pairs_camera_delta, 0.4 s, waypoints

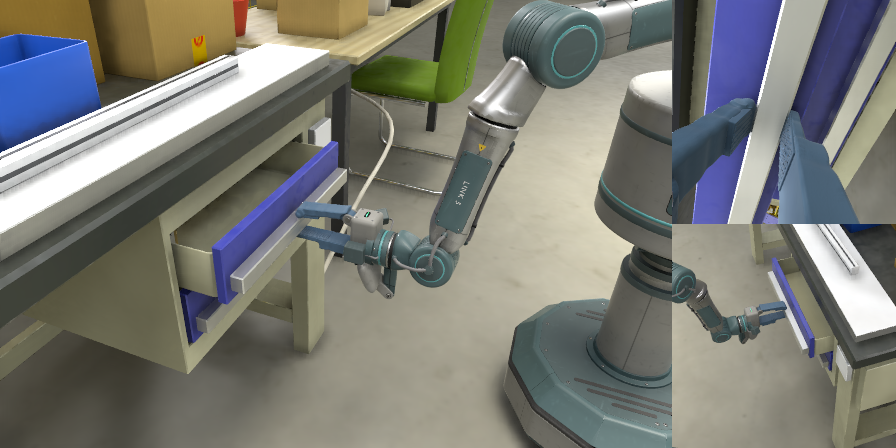R -62 9 997, -92 -21 32, -1 85 52, 30. Camera 535, 1 -86 -52

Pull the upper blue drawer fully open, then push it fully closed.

position x=+11 y=+2 z=-5 rotation rx=-0.3 ry=+0.0 rz=+0.1 grip=-28
